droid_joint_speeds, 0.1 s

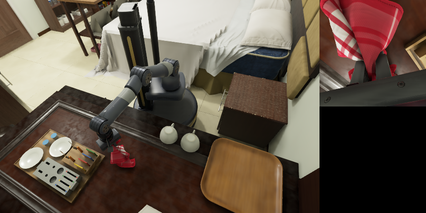R joints 114 69 21 0 90 -72, -206 -610 177, 0 0 -100, -66 -75 0, 11. Torso joints 95. Base. Camera 153 -998 996, -13 64 -75, 99 11 -8

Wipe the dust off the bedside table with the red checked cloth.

[-0.01, -0.56, 0.49, 0.00, 0.07, 0.01, 0.95, 0.001, 0.000, 0.000, 0.00]
